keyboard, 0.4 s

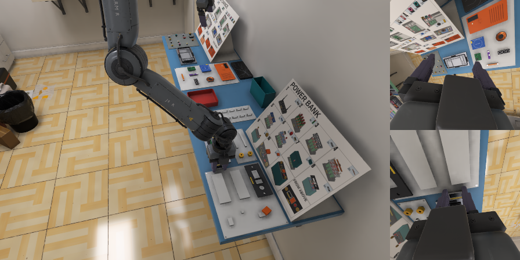R 90 783 535, 0 100 0, -97 0 -23, 33. L 59 508 1266, 17 93 32, -31 35 -88, 94. Base. Camera 1622, 0 73 68, 100 0 0

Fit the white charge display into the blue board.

R> a1 r15 s19 x33
